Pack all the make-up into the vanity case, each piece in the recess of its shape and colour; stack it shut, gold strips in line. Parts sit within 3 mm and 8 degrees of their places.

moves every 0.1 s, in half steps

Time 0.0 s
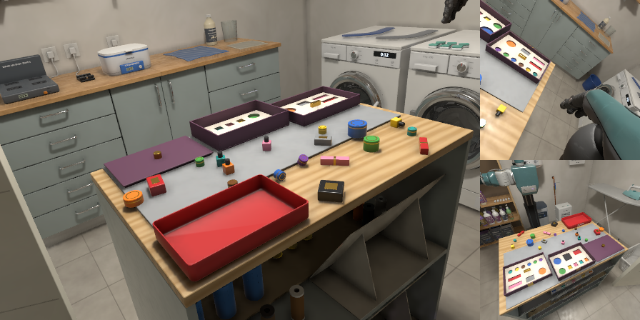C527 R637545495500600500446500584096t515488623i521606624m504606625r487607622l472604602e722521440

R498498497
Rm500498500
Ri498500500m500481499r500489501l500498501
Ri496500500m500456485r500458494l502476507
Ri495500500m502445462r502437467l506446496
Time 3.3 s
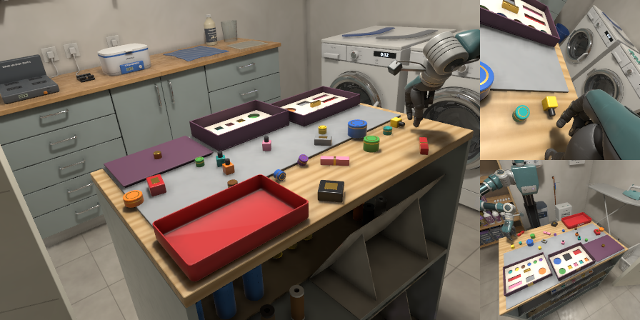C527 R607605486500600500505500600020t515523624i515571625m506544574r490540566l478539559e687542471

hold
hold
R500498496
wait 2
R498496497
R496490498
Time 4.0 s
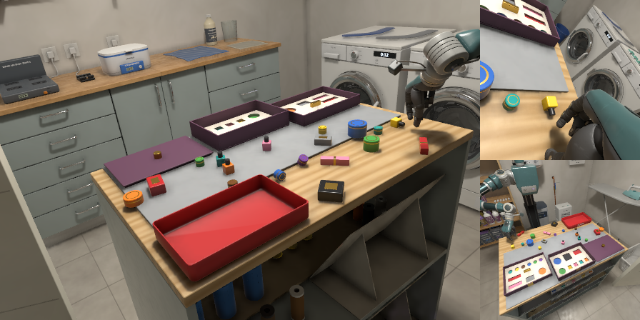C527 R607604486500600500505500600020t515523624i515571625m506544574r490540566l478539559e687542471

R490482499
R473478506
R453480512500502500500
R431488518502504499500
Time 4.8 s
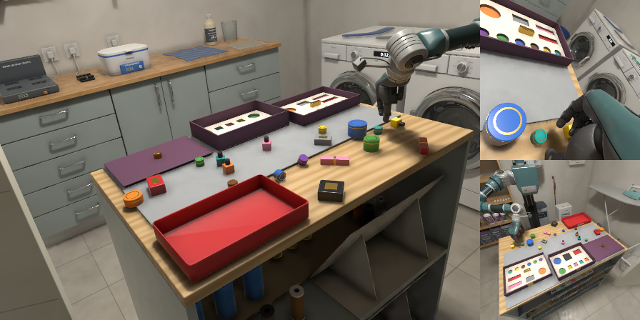C527 R587602492500600500507500600020t515523624i515571625m506544574r490540566l478539559e668545478

R487518501
R499512498
hold
hold
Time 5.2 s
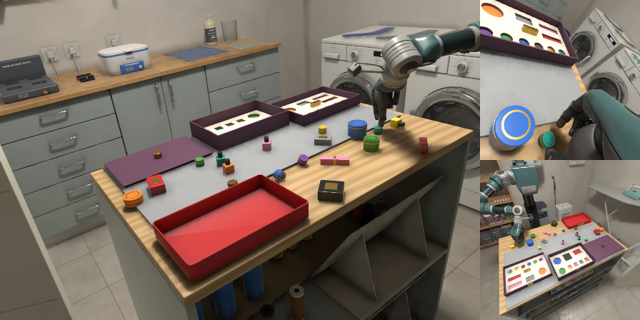C527 R586605492500600500508500600020t515523624i515571625m506544574r490540566l478539559e666547478

hold
R499504498
R499510498
R499516498
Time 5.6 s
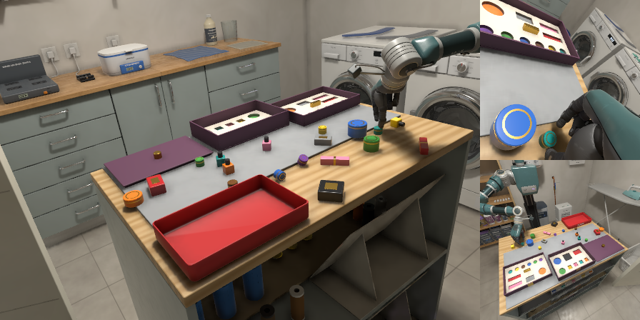C527 R586606492500600500508500600020t515523624i515571625m506544574r490540566l478539559e666547477

R501520497
R501520497
R501516497
R499512498
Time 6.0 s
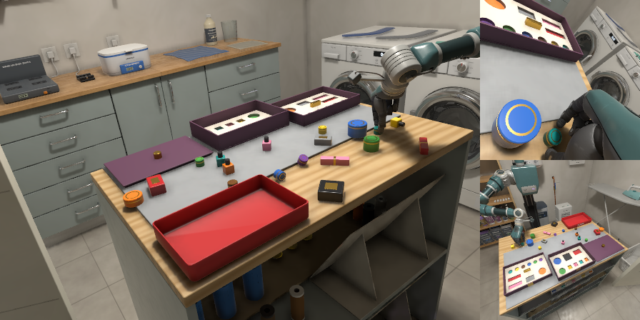C527 R586610492500600500508500600020t515523624i515571625m506544574r490540566l478539559e666549477

R499508498
hold
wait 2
Rt500505500i500494500
Rt500511500i500489500
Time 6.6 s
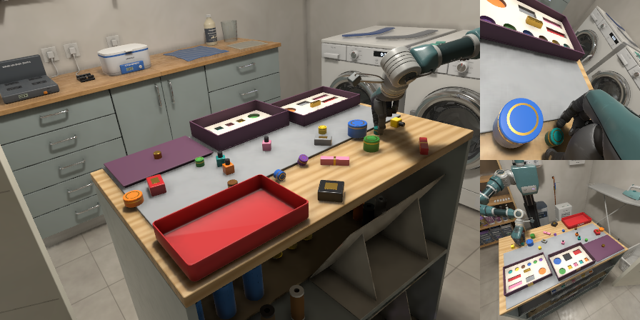C527 R586611493500600500508500600018t515523624i515570626m506544574r490540566l478539559e666549477

Rt500504500i500496499
Rt500499500i500498499
Rt501502499i501495499
Rt501507498i501491498m500500498r500500498l501500499
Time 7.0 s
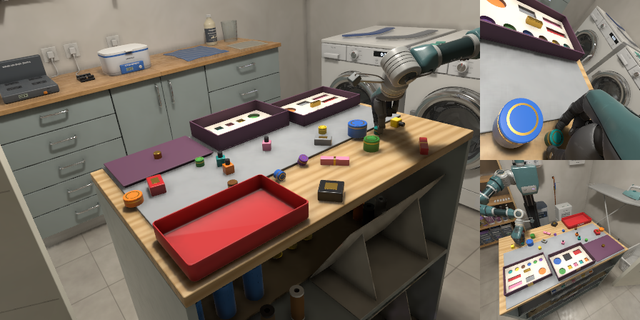C527 R586611493500600500508500600012t515527624i515564625m506544574r490540566l478539559e666549477

Rt501512497i502488497m500500497r500500497l501500497
Ri502489497m500500497
R501494497m500500497r500500497l501500497
R501484497m500500497r500500497l501500498
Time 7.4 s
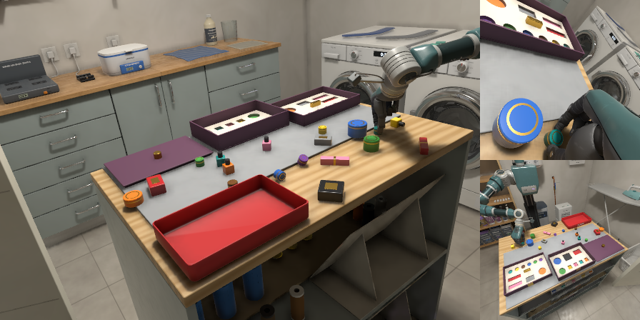C527 R586611493500600500508500600009t515528624i516562625m506544571r490540563l479539556e666549477

R498468501m500500497l500500498
R495452510m500500497r500500497l500500498
R492440532
R489436560m500500497r500501497l500501498
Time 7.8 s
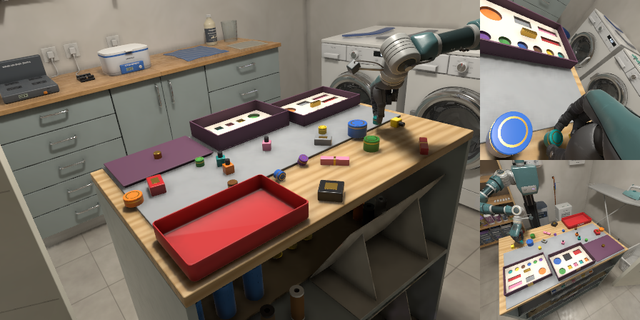C527 R585602496500600500508500600009t515528624i516562625m506544567r490540559l479539554e666545478

R485442584
R482452597m500500497l500501498
R482466605500498500500
R482478609m500501498r500501499l500501499
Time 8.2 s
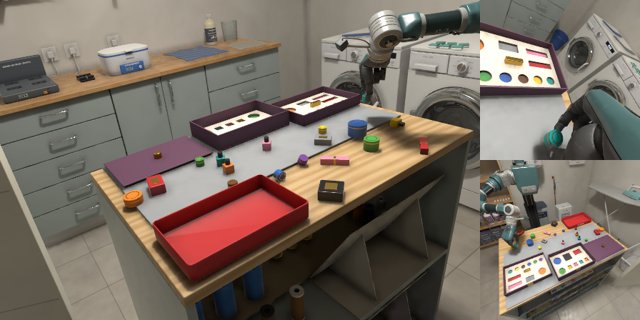C527 R582593512500600500508500600009t515528624i516562625m507544564r490541558l478541552e663539480

R481490610
R481500610
R481510607503498501500t502511498r499501499l500501499
R483522599
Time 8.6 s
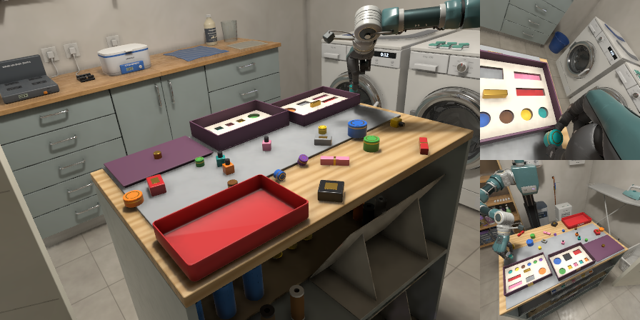C527 R577593538500600499507501600010t515528624i516562625m507545563r490542557l478542551e654538482

R486534578
R490542551
R496542527502498499500
R498536508
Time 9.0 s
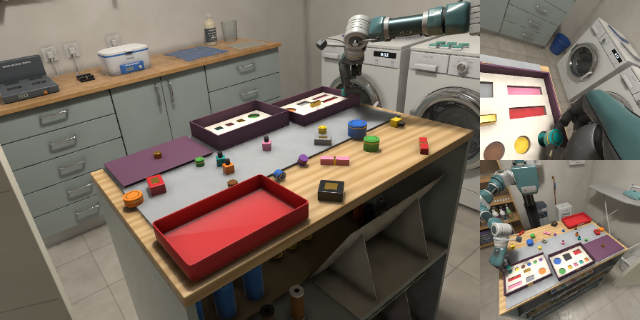C527 R575600551500600499506501600010t516529624i516562625m507545563r490542556l478542551e645541481

R500522500
hold
R500500496
hold
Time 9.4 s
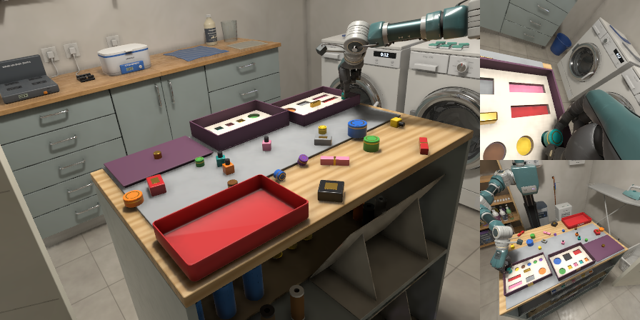C527 R575603551500600500505500600010t516529624i516562625m507545563r490542556l478542551e644542481

hold
hold
R499504498511502495500
R500508500518502491500
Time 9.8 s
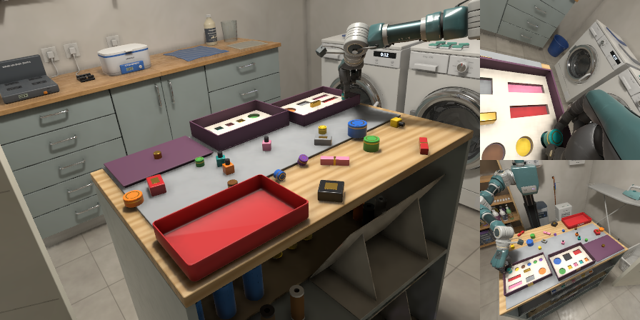C527 R575604552502600504506495600010t516529624i516562625m507545563r490542556l478542551e644542481

R497510499515500493500
R499506498
R498504494
R499502491
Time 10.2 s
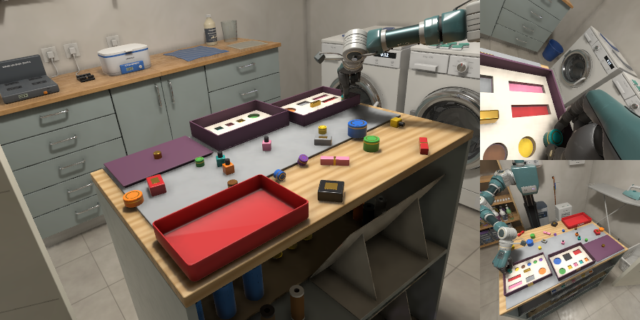C527 R575606552504600509506491599010t516529624i516562625m507545563r490542556l478542551e643543481

R500502496494500502500
R503502501487500506500
R501502502485500507500
R504502502489500505500
